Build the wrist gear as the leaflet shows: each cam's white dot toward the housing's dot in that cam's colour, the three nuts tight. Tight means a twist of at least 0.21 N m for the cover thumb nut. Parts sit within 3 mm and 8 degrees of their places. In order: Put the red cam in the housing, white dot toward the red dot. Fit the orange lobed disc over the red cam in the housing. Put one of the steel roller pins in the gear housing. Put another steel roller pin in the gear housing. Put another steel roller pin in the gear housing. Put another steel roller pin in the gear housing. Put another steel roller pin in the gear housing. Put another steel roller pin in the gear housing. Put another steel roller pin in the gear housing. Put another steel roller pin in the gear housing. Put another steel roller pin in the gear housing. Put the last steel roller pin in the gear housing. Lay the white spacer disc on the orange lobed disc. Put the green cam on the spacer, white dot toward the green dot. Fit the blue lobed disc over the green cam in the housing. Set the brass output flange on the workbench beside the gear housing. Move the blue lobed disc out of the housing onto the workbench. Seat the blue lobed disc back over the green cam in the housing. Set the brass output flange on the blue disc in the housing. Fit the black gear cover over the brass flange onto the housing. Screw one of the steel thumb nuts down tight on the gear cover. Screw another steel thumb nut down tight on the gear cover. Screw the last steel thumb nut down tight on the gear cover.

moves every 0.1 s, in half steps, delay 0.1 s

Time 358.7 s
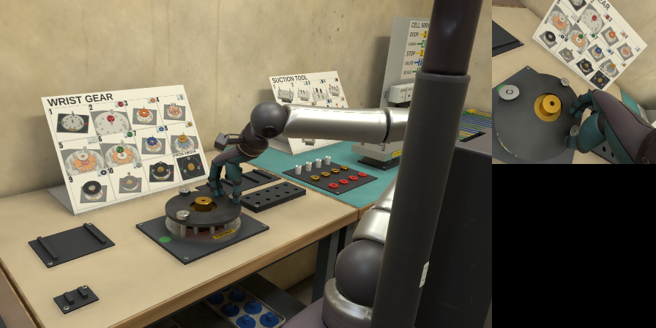C520 R494602477500600500432500574036t513520625i523570625m506570626r490540566l478539559e603553465

R534500517t499500500
R521498513
hold
hold
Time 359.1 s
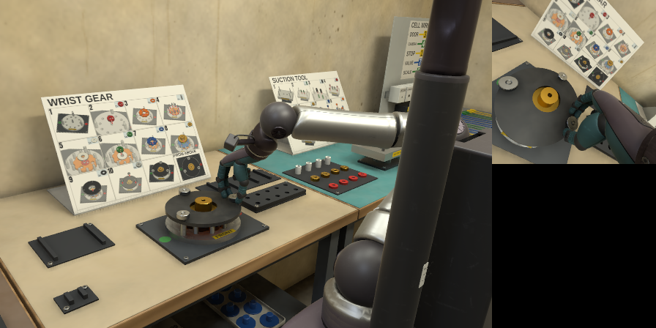C520 R499603479500600500433500574031t517525624i523570625m506570626r490540566l478539559e608556464

Rt499499500
hold
Rt499504500i500496500m500494499
hold
Rt500504500i500495500
